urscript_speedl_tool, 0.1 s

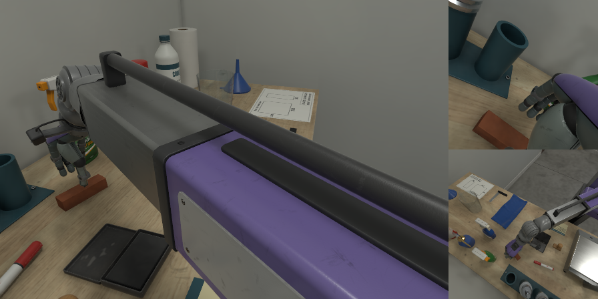R -311 344 494, 0 100 0, -81 0 59, 51, tips 15 14 122, 21 81 123, 4 81 123, -12 81 119, -28 83 106. Camera 405, -1 50 86, 100 1 0

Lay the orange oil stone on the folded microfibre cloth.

speedl(in_tool([-0.003, 0.000, 0.044, 0.00, 0.00, 0.00]), a=5)
rq_move(114)
set_thumb([0.000, 0.000, 0.000])
set_index([0.000, 0.000, 0.000])
set_middle([0.000, 0.000, 0.000])
set_ring([0.000, 0.000, 0.000])
set_little([0.000, 0.000, 0.000])
